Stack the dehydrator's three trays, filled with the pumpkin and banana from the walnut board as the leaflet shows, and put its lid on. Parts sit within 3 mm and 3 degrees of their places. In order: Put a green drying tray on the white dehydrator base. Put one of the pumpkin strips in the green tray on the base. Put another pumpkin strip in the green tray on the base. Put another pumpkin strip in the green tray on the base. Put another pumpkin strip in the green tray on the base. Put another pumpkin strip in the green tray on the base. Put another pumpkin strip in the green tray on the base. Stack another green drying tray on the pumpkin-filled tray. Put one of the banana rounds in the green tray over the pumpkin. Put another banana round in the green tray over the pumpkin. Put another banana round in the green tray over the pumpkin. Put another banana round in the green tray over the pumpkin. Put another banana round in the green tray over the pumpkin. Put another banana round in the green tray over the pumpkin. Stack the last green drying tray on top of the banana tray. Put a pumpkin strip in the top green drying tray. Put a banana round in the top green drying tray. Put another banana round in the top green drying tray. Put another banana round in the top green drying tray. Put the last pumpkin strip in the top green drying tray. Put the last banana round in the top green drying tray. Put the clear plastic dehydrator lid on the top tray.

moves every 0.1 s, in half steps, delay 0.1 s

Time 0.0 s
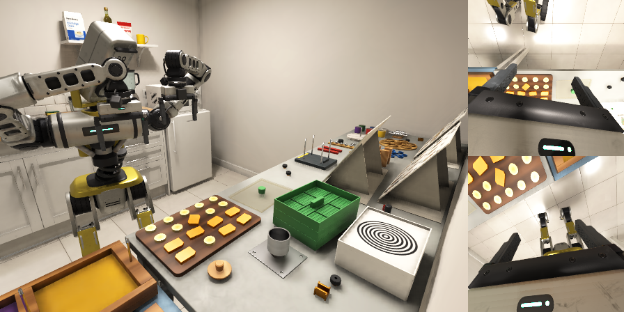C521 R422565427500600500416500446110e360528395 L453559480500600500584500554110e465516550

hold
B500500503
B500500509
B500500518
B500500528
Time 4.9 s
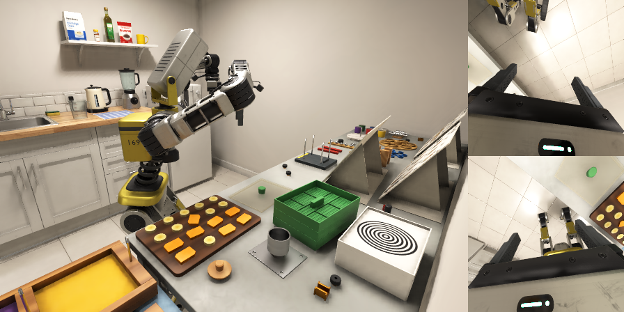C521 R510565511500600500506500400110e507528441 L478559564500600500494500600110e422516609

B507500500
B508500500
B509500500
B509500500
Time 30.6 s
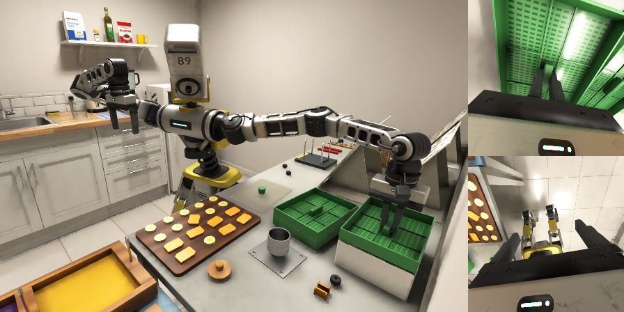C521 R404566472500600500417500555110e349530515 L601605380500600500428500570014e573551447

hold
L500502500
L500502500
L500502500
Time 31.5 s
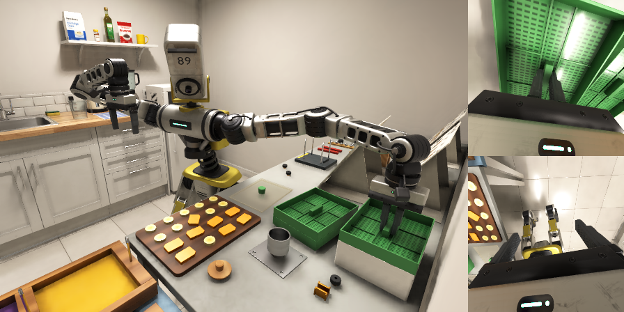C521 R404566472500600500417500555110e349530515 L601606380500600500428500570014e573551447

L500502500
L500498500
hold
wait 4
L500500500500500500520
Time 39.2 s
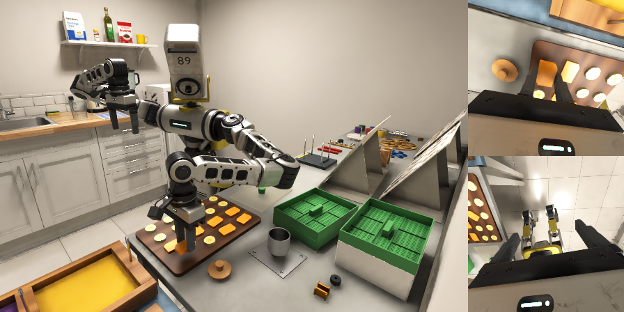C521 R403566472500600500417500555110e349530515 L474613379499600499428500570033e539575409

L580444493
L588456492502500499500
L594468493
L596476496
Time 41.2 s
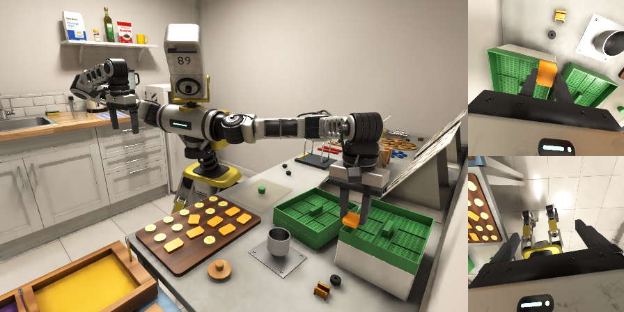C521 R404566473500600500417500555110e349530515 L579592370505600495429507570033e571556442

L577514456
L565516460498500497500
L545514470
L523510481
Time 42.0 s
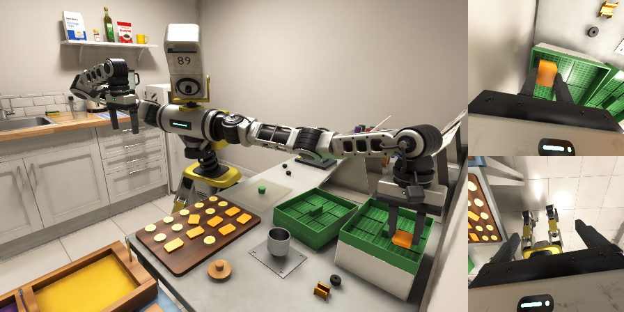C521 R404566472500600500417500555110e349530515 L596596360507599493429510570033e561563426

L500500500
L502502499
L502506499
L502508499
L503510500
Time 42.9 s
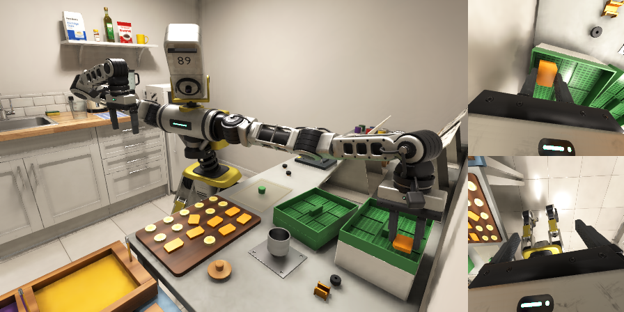C521 R404566472500600500417500555110e349530515 L597600360507599493429510570033e562563426

L500510500
L500512500
L502512499
L500510497
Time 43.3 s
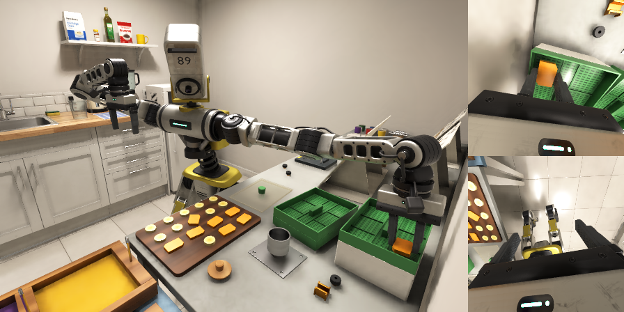C521 R404566472500600500417500555110e349530515 L597602360507599493429510570033e562563427

L499510498
L500512500
L503510500
L502506499
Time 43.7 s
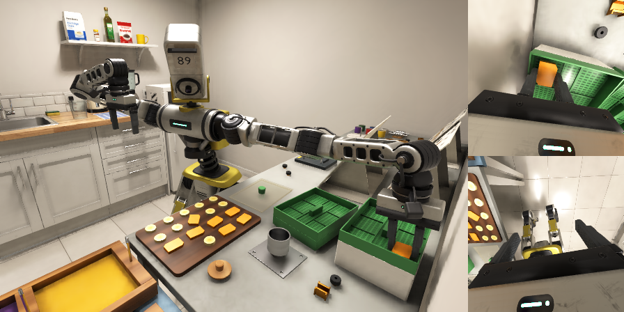C521 R404566472500600500417500555110e349530515 L598605360507599493429510570033e563563427

L499504498
L500502500
L501502502
L500502500
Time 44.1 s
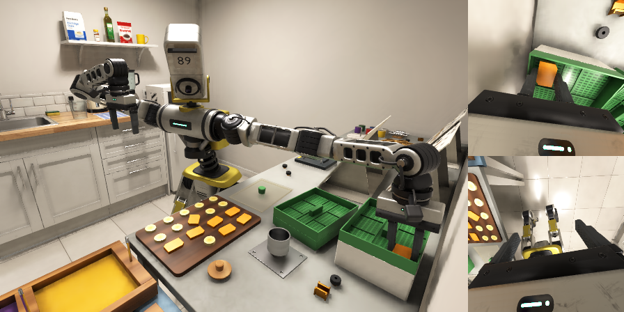C521 R404566472500600500417500555110e349530515 L598606360507599493429510570033e563563427

L500502500
L499502498
L500502500
L500502500
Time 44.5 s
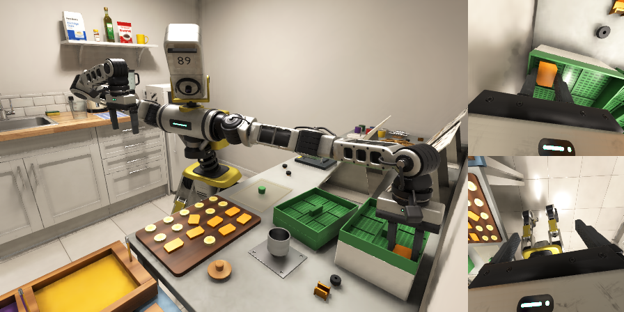C521 R404566472500600500417500555110e349530515 L598606359507599493429510570033e563563427

hold
L500502500
hold
L500502500
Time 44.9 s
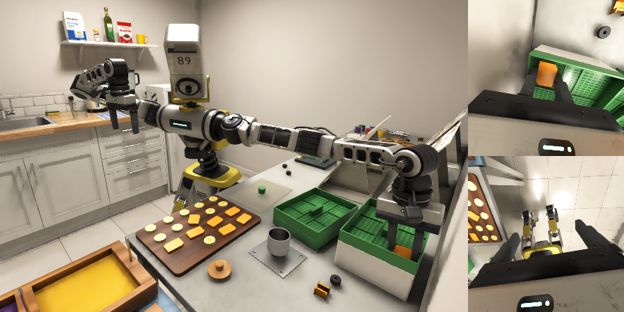C521 R404566473500600500417500555110e349530515 L598606359507599493429510569033e563563428

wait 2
L500502500500500500515
L502502499500500500504
L500500500
L498494501
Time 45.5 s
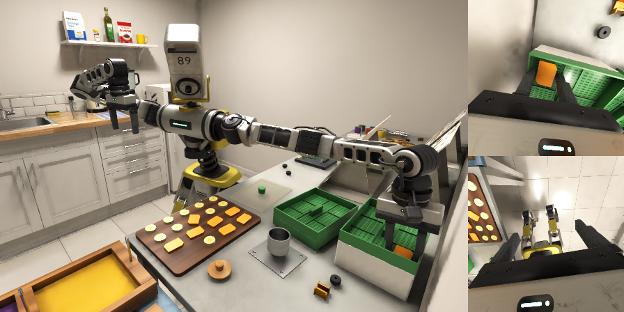C521 R404566473500600500417500555110e349530515 L598606359507599493429510570037e563563428

L500484503
L498476501
L497466500
L497456502
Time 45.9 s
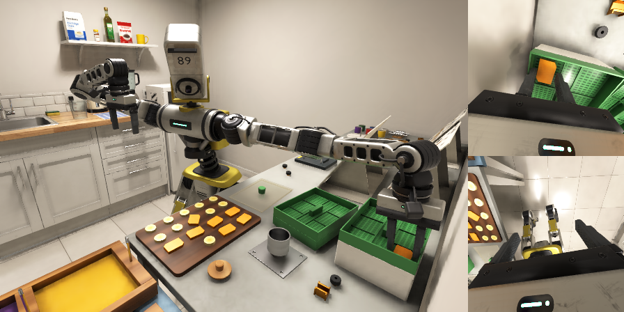C521 R404566472500600500417500555110e349530515 L597603360507599493429510570037e562563427

L482456509500500500504
L456468515
L431484521e542476556
L411494524502500503500
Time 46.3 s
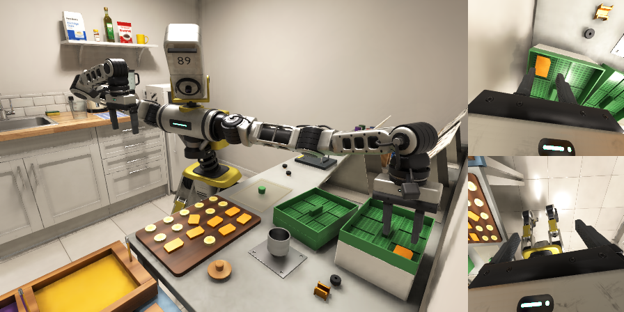C521 R404566472500600500417500555110e349531515 L591594362508599492429511569041e567560434

L402500525504502505500
L400504526e519486529
L399506525502502503500
L398506520504502505500
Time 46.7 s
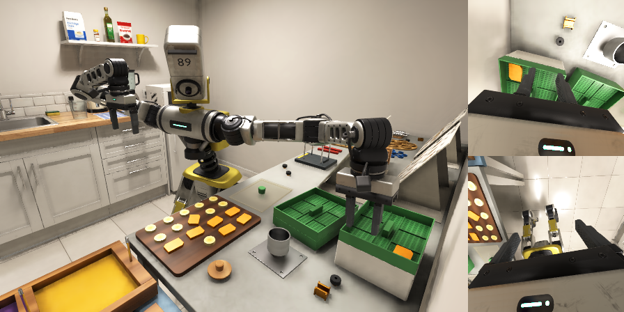C521 R404565472500600500417500555110e349530515 L568594367506600493430509571041e571556441

L401508521
L401506521504502505500
L401506521
L400506519502502503500
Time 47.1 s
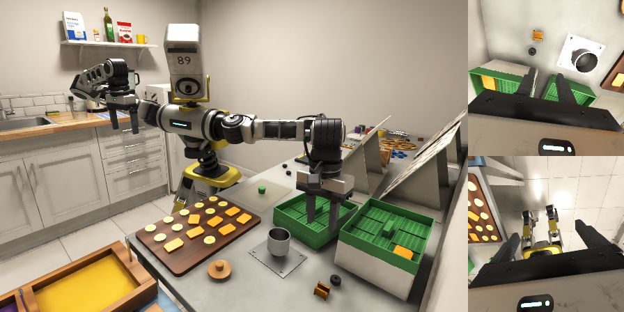C521 R404566473500600500417500555110e349530515 L549595371504600495430506571041e570557439

L400506519502502503500
L400508519504502505500
L401510518
L402512515504502502500
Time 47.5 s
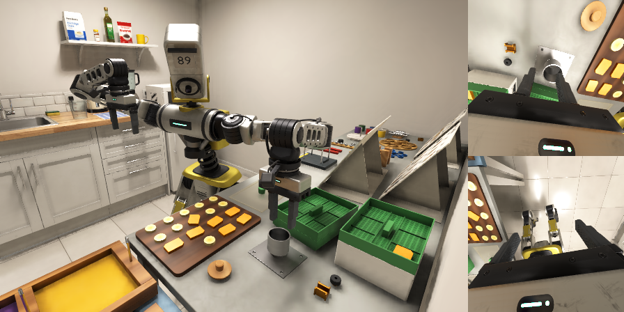C521 R404565473500600500417500555110e349530515 L527597375502600497431504572041e566560432

L402512515504502502500
L405512516502502503500
L405512516
L405514516
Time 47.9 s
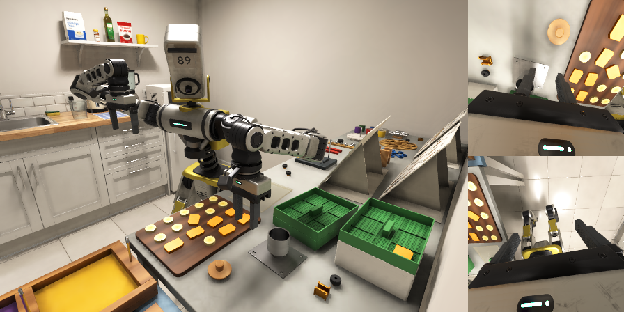C521 R404566472500600500417500555110e349530515 L506599379501600499432501573041e557567422

L403516517501502502500
L403518517
L404520518501500502500e438516459
L406522517501500502500e438504463
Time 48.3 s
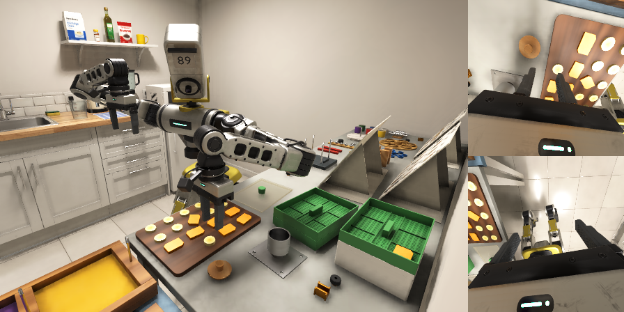C521 R404565472500600500417500555110e349530515 L485603382500600499433501574041e544572412

L412526515e442498468
L423536514
L439542512
L460544510
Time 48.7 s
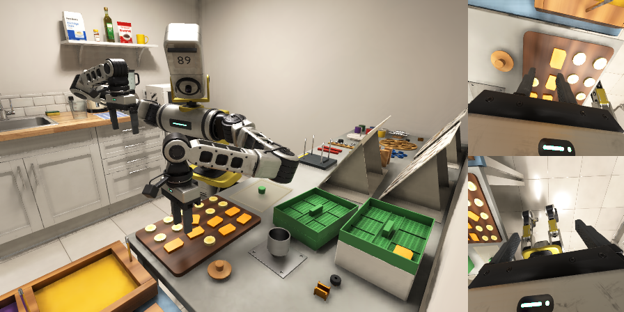C521 R403566472500600500417500555110e349530515 L465611386500600500433500574041e532574406

L478544507
L491540504
L498534501e504504502
L500528500
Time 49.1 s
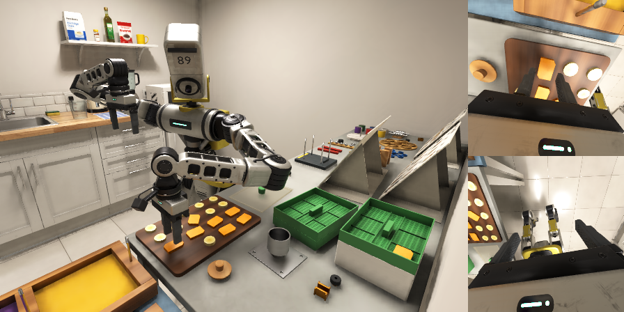C521 R404566472500600500417500555110e349530515 L462619387500600500433500574041e531577406

L500520500
L501516502
L501512502
L500510500
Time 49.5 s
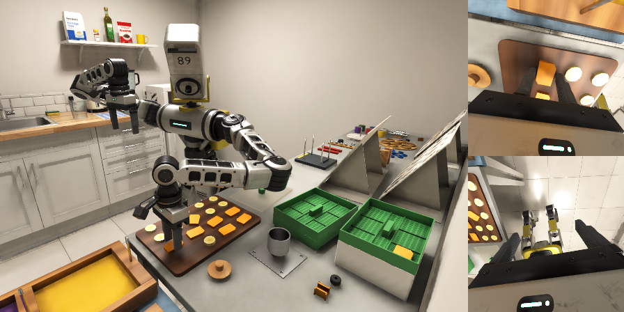C521 R404565472500600500417500555110e349530515 L462623387500600500433500574041e531578406

hold
L500502500
L500502500500500500496
hold
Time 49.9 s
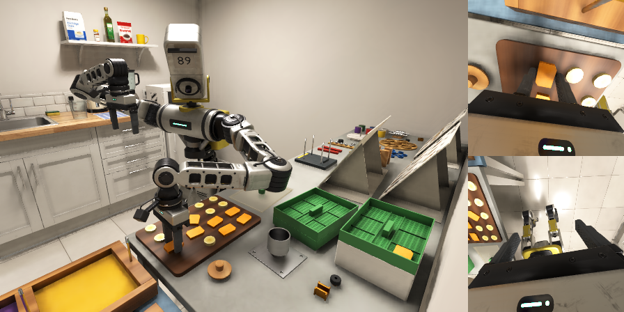C521 R404566472500600500417500555110e349530515 L462624387500600500433500574041e531578406

hold
hold
hold
hold
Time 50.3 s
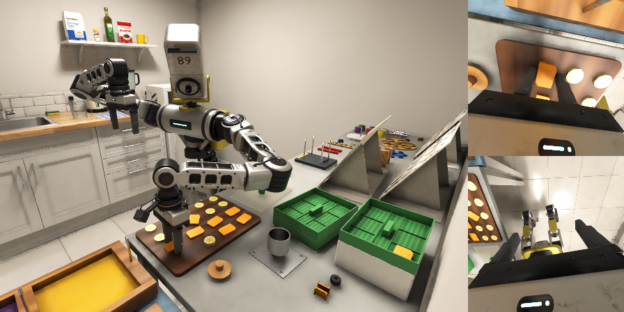C521 R404566472500600500417500555110e349530515 L462624387500600500433500574037e531578406

L500498500500500500496
hold
L500500500500500500496
hold
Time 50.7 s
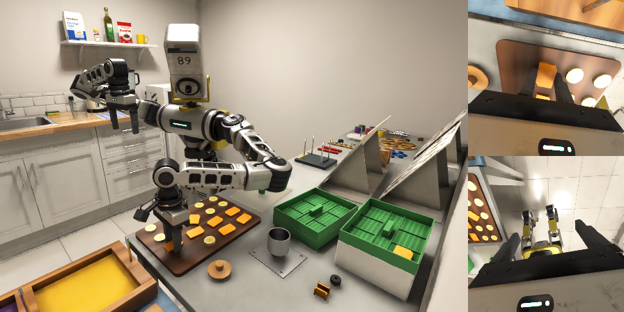C521 R404566472500600500417500555110e349530515 L462624387500600500433500574033e531578406

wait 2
L500494500
L500488500
L500480500
L500472500
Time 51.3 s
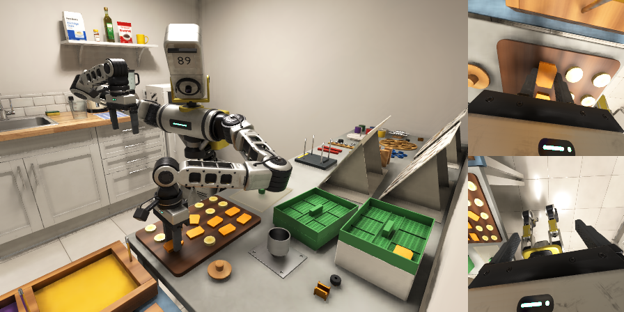C521 R404566472500600500417500555110e349530515 L462623387500600500433500574033e531577406

L507458500
L516450498
L535446497499498498500
L552444494498498497500
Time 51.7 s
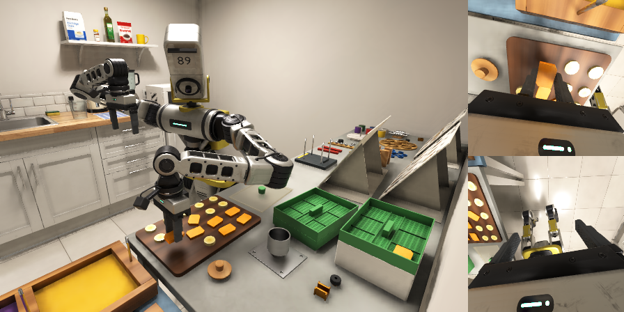C521 R404566472500600500417500555110e349530515 L466612387500600499432500574033e534574407

L571450492498498497500
L586460492498498497500
L597470493
L600474494499498498500
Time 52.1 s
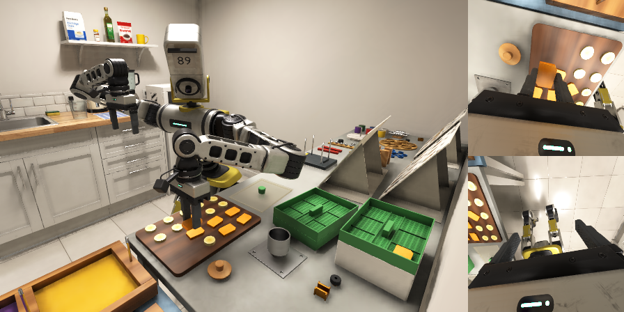C521 R404566472500600500417500555110e349530515 L484602385502600497431503573033e547569413

L601480495498498497500
L600482498
L600486498
L600486498499498498500
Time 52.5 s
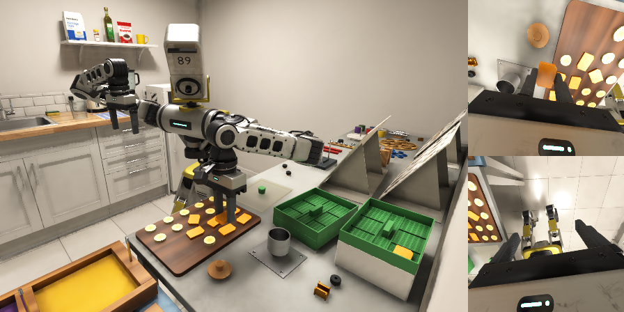C521 R404566472500600500417500555110e349530515 L506598384503600496431505572033e562563426

L600488498
L600488498
L602490497500500497500e534484559
L602492497498498497500
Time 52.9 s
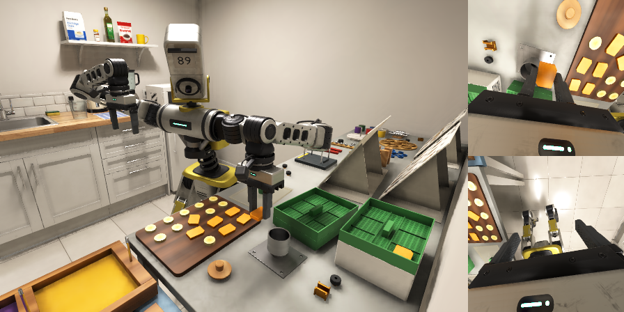C521 R404566472500600500417500555110e349530515 L526596384504600496430505571033e571558440

L602494497
L602496497
L602498494499500498500e513494538
L601498492
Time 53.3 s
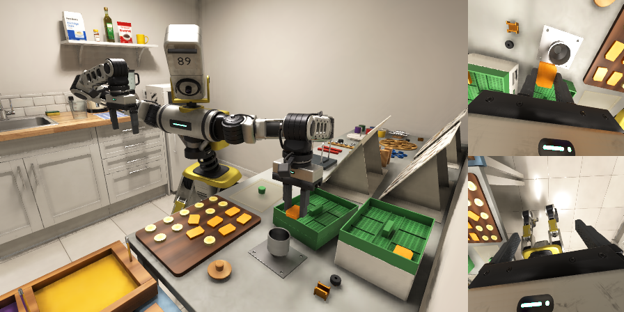C521 R404566473500600500417500555110e349531515 L548595383504600495430507571033e575556451

L600498491498498497500
L600498491
L601498492
L601500495499498498500e502502506
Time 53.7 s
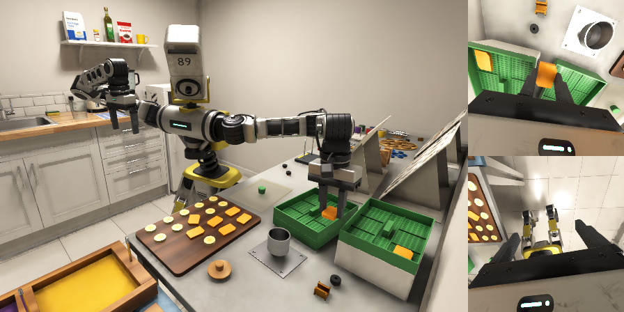C521 R404565473500600500417500555110e349531515 L570595382505600494429508570033e576554455

L600502494498498497500
L598502492
L592500487
L581500482499500498500
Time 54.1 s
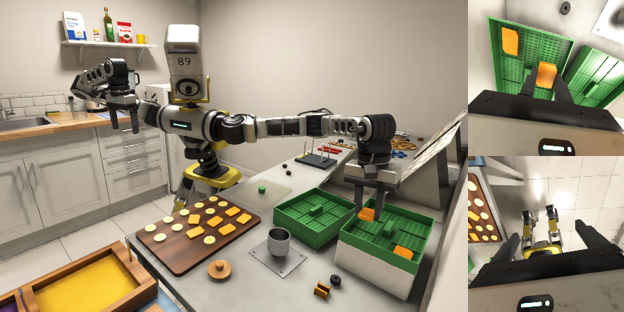C521 R404566472500600500417500555110e349531515 L592595380506600493429509569033e575555453

L568502477
L554504475
L537508476
L525510479
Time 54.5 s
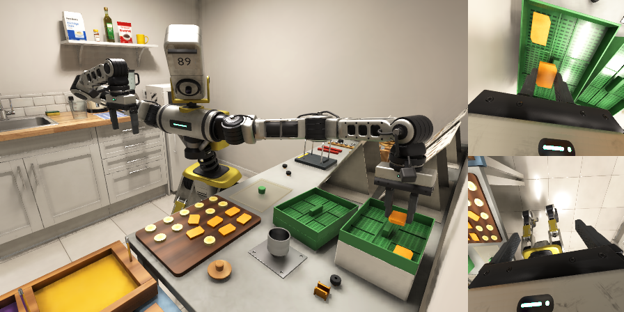C521 R404566472500600500417500555110e349531515 L606595376506600493429509569033e572556442

L515508484
L509506488
hold
hold
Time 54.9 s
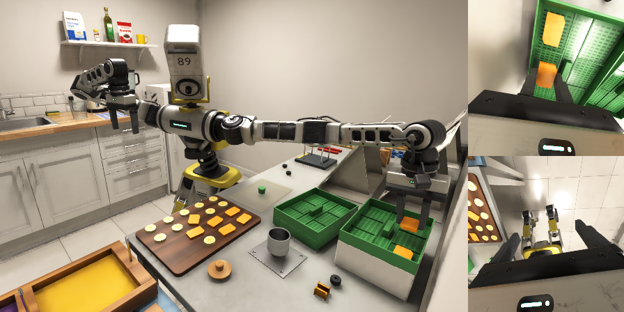C521 R404566472500600500417500555110e349531515 L609597373507600493429510569033e569558438

hold
L499500498499500498500
L499504496
L499510496
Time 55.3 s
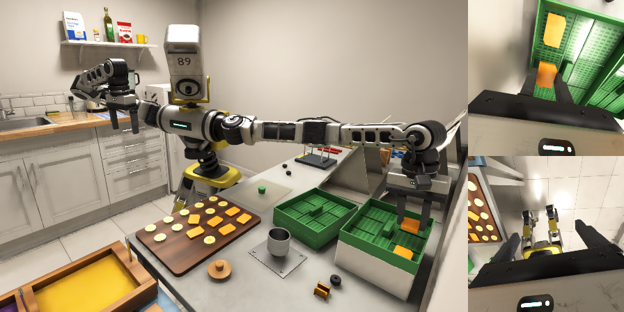C521 R404566473500600500417500555110e349531515 L609597373508599492429511569033e570558438

L500516497
L502520499
L502520499
L502518499
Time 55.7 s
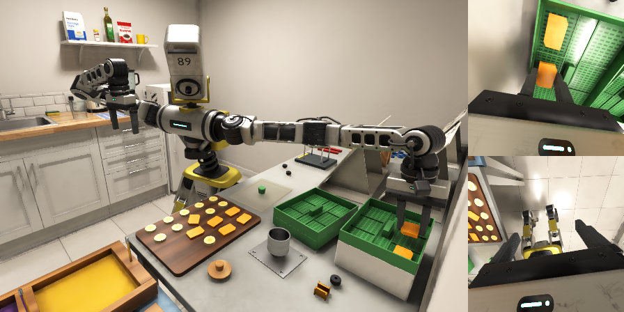C521 R404566472500600500417500555110e349531515 L609601372508599492429511569033e570558438

L502518499
L499514498
L500512500
L500510500
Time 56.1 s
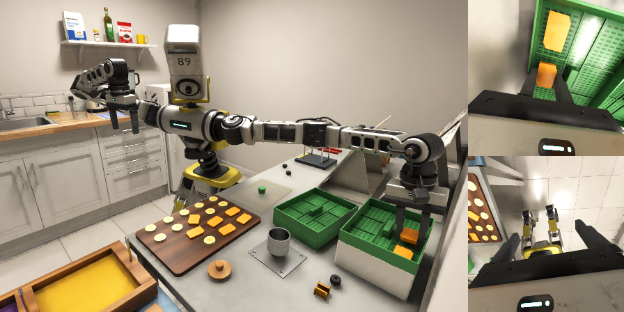C521 R404566472500600500417500555110e349531515 L609604372508599492429511569033e570558439

L502506499
L500504500
L500504500
hold
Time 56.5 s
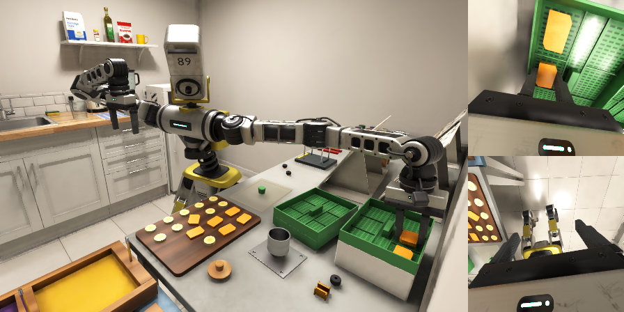C521 R404566472500600500417500555110e349531515 L610606372508599492429511569033e570558439

hold
hold
L500500500500500500515
L500500500500500500504
L500498500
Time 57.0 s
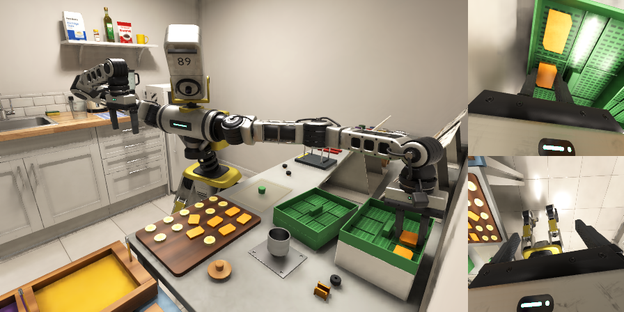C521 R404566472500600500417500555110e349531515 L610606372508599492429511569043e570558439

L500496497
L500488500
L498476501
L500464503
